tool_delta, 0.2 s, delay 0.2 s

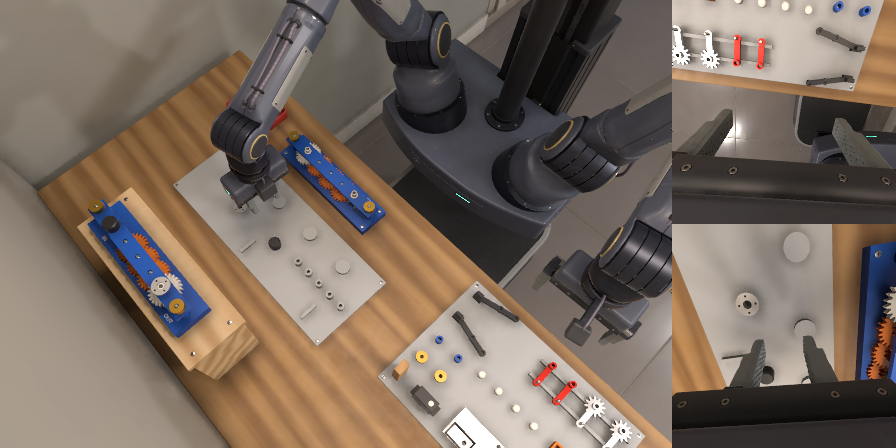R -180 929 466, 1 100 0, 78 -1 62, 41. L 323 821 214, 0 100 0, -70 0 71, 110. Base. Camera 990, -4 91 41, 100 4 0

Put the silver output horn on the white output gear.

R541461520500500492497
